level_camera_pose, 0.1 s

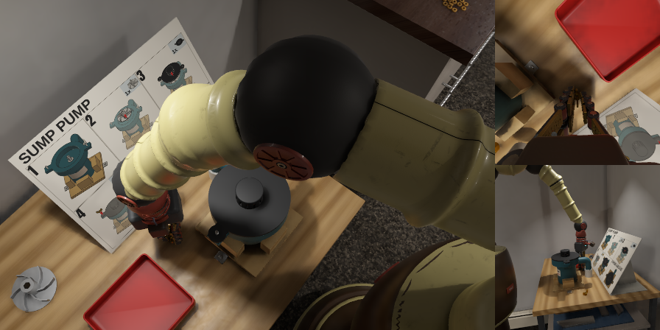R -170 911 279, 1 100 -1, -98 1 -21, 12. Camera 942, 0 90 44, 100 1 0
R457728320501600499402501479012

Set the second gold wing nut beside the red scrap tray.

R458730319501600500402500479000
